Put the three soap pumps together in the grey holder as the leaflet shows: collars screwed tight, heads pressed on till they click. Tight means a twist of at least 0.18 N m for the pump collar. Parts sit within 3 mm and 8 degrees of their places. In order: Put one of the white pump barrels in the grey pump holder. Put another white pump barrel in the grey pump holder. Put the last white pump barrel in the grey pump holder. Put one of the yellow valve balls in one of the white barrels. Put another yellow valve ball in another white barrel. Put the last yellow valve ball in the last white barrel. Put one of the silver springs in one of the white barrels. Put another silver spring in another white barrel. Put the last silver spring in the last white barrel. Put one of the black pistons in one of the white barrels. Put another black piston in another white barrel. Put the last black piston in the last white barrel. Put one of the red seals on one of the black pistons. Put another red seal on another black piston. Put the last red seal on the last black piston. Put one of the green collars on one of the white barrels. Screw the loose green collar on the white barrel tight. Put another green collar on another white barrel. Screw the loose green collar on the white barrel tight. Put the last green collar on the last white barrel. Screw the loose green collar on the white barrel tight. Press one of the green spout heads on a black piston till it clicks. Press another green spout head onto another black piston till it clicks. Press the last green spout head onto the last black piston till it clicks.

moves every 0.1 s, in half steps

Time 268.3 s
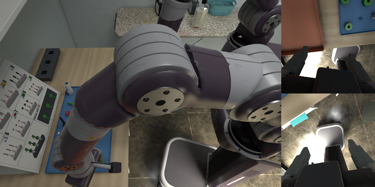C554 R516661369500600500528500596094e538537375 L465654283500600500528500596094e506540290

R502498502 L502498502
R488494506498500508500
R466486515496498518500
R440474529493498532500
R413458541493496546500
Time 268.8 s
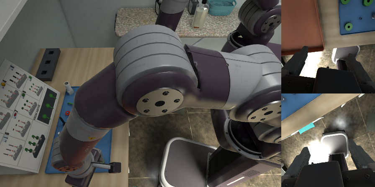C554 R508658372487599497527506596094e539535379 L464654283500600500528500596094e505541290

R401442552497496554500
R401428566501498556500
R409418577507498558500
R421410581513500558500
R433402585515502556500
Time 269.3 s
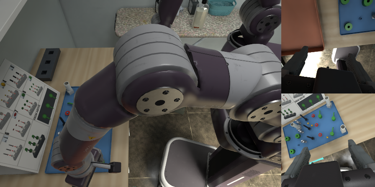C554 R482639390440580499518515597094e545529391 L464654284500600500528500596094e505541290

R445396587519504552500
R459398585521506548500
R471400580523506544500
R483416566519506536500
R491440548516506526500
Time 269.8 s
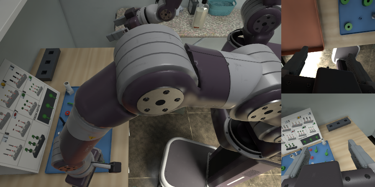C554 R472613411413547514517504598094e553523399 L464654284500600500528500596094e505541290

R498466528510504516500
R500486512
hold
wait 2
R504498500
hold
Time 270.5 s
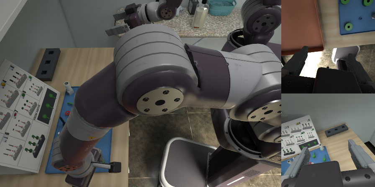C554 R471608415410541517519500598094e554523399 L464654284500600500528500596094e505541290

R506496500
hold
R504498502
hold
hold
hold
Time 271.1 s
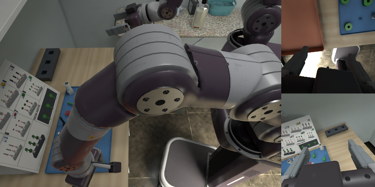C554 R471608415410541517519500598094e554523399 L464654284500600500528500596094e505541290

B500498503
B499495509
B498492515
B497489521
B497485526
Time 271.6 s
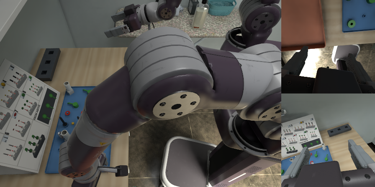C554 R470608412410541513515500599094e553523400 L469654281500600500524500597094e509540289

B496482532
B496479537
B495476542
B495473548
B495471553
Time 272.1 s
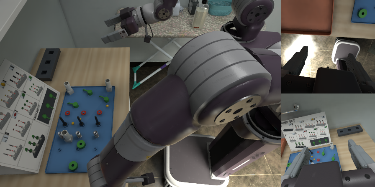C554 R466608403409541500500500600094e550523404 L485654273500600500509500600094e524541287

B494468557
B493466561
B494464565
B494461568
B493459571
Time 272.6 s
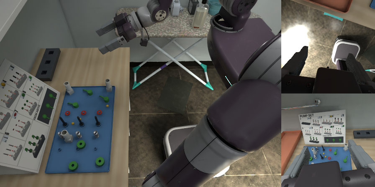C554 R463608386412541475473500596094e544523409 L515654265500600500482500598094e546541289

B493458575
B493457578
B492455579
L502498502 B492454581
B493454583
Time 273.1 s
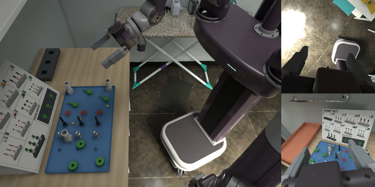C554 R464608367423541450446500584094e536523413 L551654267500600500453500588094e573541299

B493453584
B492453584
B492453584
B493453584
B493453583
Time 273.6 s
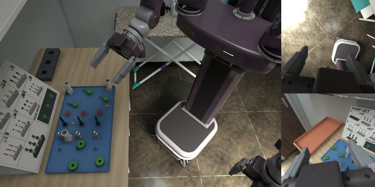C554 R473608347443541428422500562094e525523413 L586654280500600500428500569094e597541317

B492453582
B492454580
B492456578
B492457576
B492458573
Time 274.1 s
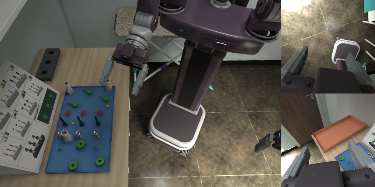C554 R486608332468541415407500536094e516522412 L614654303500600500410500544094e613539342

B493460570
B493463567
B494465563
B494467559
B495469556
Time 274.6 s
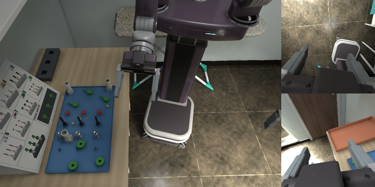C554 R498608324489541409401501512094e509523408 L630653326500600500402500521094e621540365

B496470553
B496473546
B496477540
B496481535
B496484530
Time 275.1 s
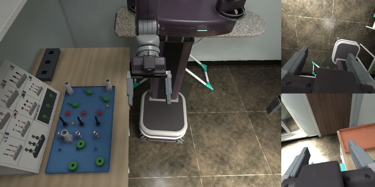C554 R508608320504541409400500496094e506522405 L638654344500600500400500505094e623540381

B497487524
B498490518
B499493512
B500497506
hold
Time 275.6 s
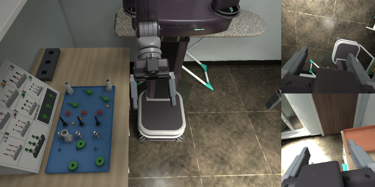C554 R511608318509541409400501491094e504522404 L639654349500600500400500500094e623540387

hold
hold
hold
hold
hold
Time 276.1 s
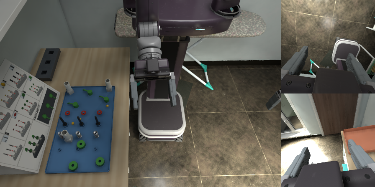C554 R511608318509541409400501491094e504522404 L640654348500600500400500500094e623540387

hold
hold
R502502502 L502502502
R502508504e494516490 L502508502e494514492
R502516504e496524492 L502518504e494524494
R504526504e496534490 L502528504e494534494
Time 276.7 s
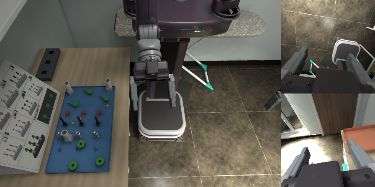C554 R511610318509541409400501491094e504524403 L640656349500600500400500500094e623542387

R504534502e496542490 L502536502e494542492
R504542502e496550488 L502544502e494548490
R504550502e496554482 L502552502e496554490
R502548504e496552484 L502550502e496552490
R502542504e496548490 L502542502e494546492
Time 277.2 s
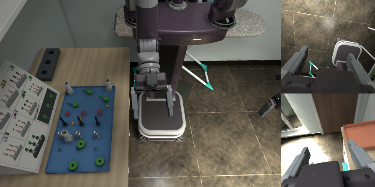C554 R511623318509541409400501491094e504536402 L640669348500600500400500500094e623554386

R502538504e496546492 L502538504e494544494
R504538504e496546490 L502538504e494546494
R504540502e496548490 L502542502e494548494
R504542502e496550490 L502544500e494548492
R502540502e496546492 L502540502e494546494
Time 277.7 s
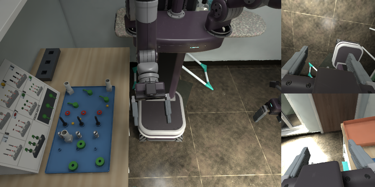C554 R511634318509541409400501491094e504547402 L640680348500600500400500500094e623565386

R502538502e496546492 L502540502e494546494
R502542504e496548490 L502544504e496548492
R504540504e496546490 L502542504e496546492
R504536502e496544490 L502538502e494542494
R502538502e496544490 L502538502e494544494
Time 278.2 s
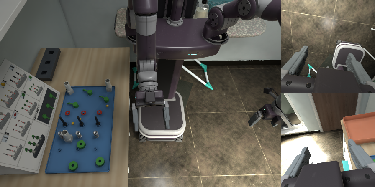C554 R511646318509541409400501491094e504558402 L640692349500600500400500500094e623576386

R502538504e496546492 L502538502e494544494
R502538504e496546492 L502540502e494544494
R504538502e496546490 L502540502e494546494
R504540502e496548490 L502542502e494546494
R502542502e496548490 L502542502e496546494
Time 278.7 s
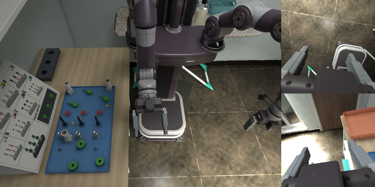C554 R511656318509541409400501491094e504570402 L640702349500600500400500500094e623588386

R502540502e496546492 L502540502e496546494
R502540502e496546492 L502542502e494546494
R502538504e496546492 L502540502e494546494
R502536504e496544494 L500538502e494542496
R504528502e496540498 L500530502e494538498
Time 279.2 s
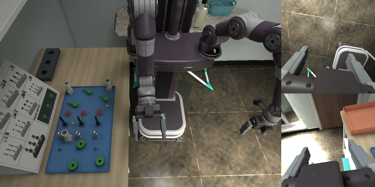C554 R511667319509541409400501491094e504581402 L640713348500600500400500500094e623599386

R504520502e496530498 L502522502e494530498
R502512502e496520494 L502512504
R502504502
hold
hold
hold
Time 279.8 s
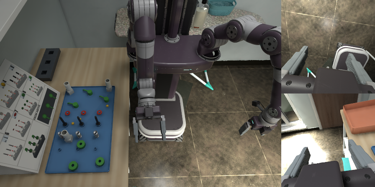C554 R511670318509541409400501491094e504584403 L640716349500600500400500500094e623602387

R484496512502502500500
R460490521506504500500 L502502502
R433482533512510502500
R411480543518516502492
R397478548524524500500
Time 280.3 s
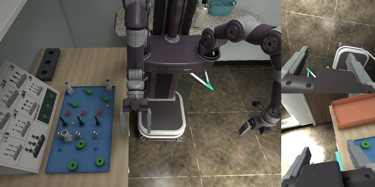C554 R494666326500550414400501500086e498578412 L640716349500600500400500500094e623602387

R389476550530528498488
R385476552534534497500
R381478552536538497491
R379484548536540495500
R375492542536544491492
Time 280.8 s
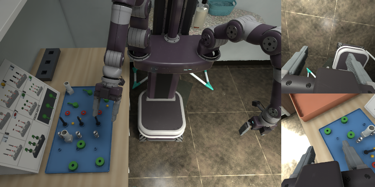C554 R465661339481573434404501529068e493570425 L640716349500600500400500500094e623602387

R375504530536546487500
R378518516534548485491
R384536500532550483500
R392550486528550482492
R408556474522546482500
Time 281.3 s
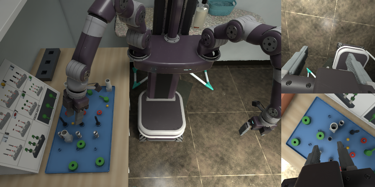C554 R431670340475593473429501570043e479577410 L640716349500600500400500500094e623602387

R426554471516538484500
R448544477512528490500
R468530485506518494500
R486514494
hold
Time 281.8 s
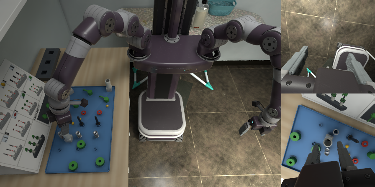C554 R420679335479597485443500582043e467591397 L640716349500600500400500500094e623602387

R502500502
hold
hold
hold
R504500500500502500500
R506500500
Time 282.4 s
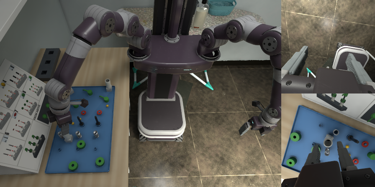C554 R420679335479597485443500582043e467591397 L640716349500600500400500500094e623602387

R506498502500500500500
hold
R502498502
hold
R498512500
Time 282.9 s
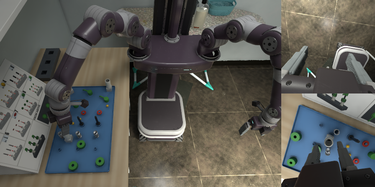C554 R420679335479597485443500582043e468591397 L640716349500600500400500500094e623602387

R492532496
R490548494
R494554498
R500544504
R504526504
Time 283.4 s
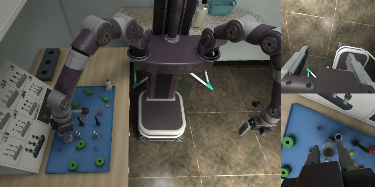C554 R418692333479597486443500582043e464598393 L640716349500600500400500500094e623602387

R504510504
R502504502
R500502502
hold
hold
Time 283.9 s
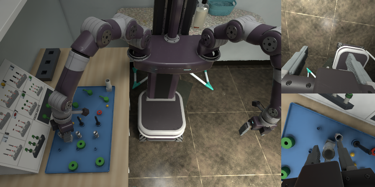C554 R418693333479597485443500582043e464599392 L640716349500600500400500500094e623602387

R504498504500500502476
hold
hold
hold
R502498502500500500493
R502498502500500500504
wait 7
R502498504
hold
hold
hold
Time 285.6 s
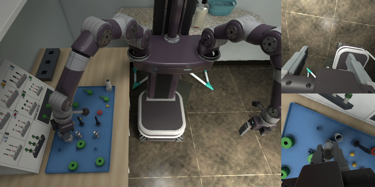C554 R418693333478597486443500582025e464599392 L640716349500600500400500500094e623602387

R504488504
R504474506
R502454516
R501440534500500498500
R499434566502498498500
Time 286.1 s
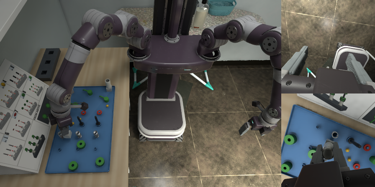C554 R418684337479597485443500582025e466592397 L640716349500600500400500500094e623602387

R496436598502498496500
R490444618502498496500
R480454626504498496500
R468464625
R458474623504498498500
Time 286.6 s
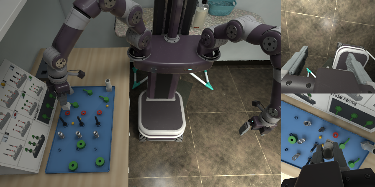C554 R414670367481597485441501581025e469577418 L640716349500600500400500500094e623602387

R446484621
R434492617504498500500
R426500613
R422508609502498502500
R416514605
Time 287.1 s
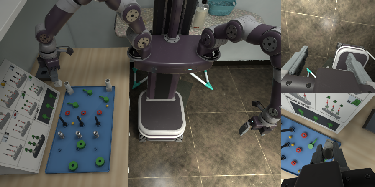C554 R395668398483597486439500579025e462577431 L640716349500600500400500500094e623602387

R414518601500500504500
R412524599500498504500
R412530595498498504500
R415534587498500504500
R421534577500500506500
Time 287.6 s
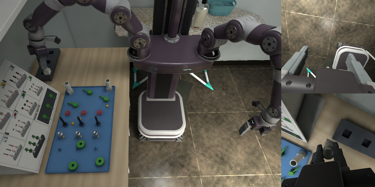C554 R371675423481597484438501578025e445587440 L640716349500600500400500500094e623602387

R439526559
R459518539
R482510520
hold
hold
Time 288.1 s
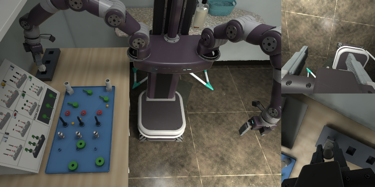C554 R361680432479597484438499578025e438594444 L640716349500600500400500500094e623602387

R504500502498500500500
hold
R502500504
R502502502
R498514504
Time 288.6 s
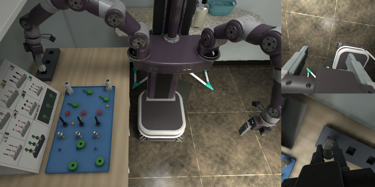C554 R361680432480597484438500578025e438595445 L640716349500600500400500500094e623602387

R496528504500502500500
R496526504
R500516504
R502508504498500502500
R504508502
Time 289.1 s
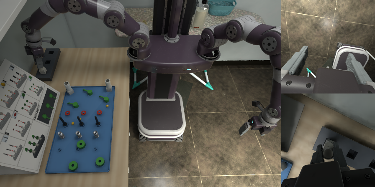C554 R360685432480597484439500579025e435598445 L640716349500600500400500500094e623602387

R504514502
R504520502
R502522502
R502520502
R504512502
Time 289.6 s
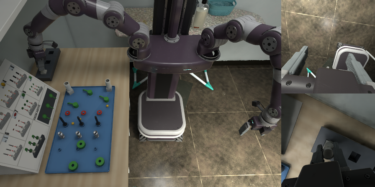C554 R360691432479596483439501579025e434600445 L640716349500600500400500500094e623602387

hold
hold
R502498502500500500517
hold
hold
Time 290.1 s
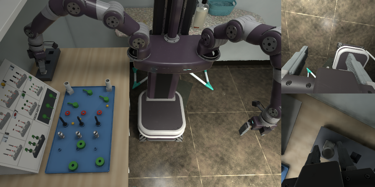C554 R360691432479596483439500579042e434601445 L640716349500600500400500500094e623602387

hold
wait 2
R504480502
R506462502
R520458500
R538466495502502498500
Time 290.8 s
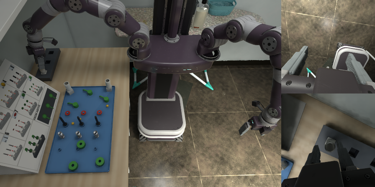C554 R363684432479596484439500579042e437596445 L640716349500600500400500500094e623602387

R556480477
R571494459502502496500
R581498447502504494500
R585500441504504494500e533468461 Le494502498
R587498441504504494500
